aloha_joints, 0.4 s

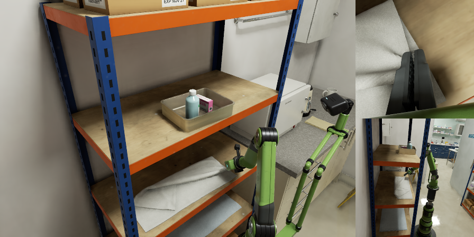R joints 43 22 132 124 28 21, 377 -250 984, 69 -22 -69, -31 -95 -1, 3. Camera -253 595 1875, 67 -54 -50, -63 -78 -1
[0.748, 0.380, 2.298, 2.167, 0.495, 0.369, 0.03]

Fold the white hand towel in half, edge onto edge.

[0.747, 0.389, 2.263, 2.088, 0.413, 0.497, 0.00]
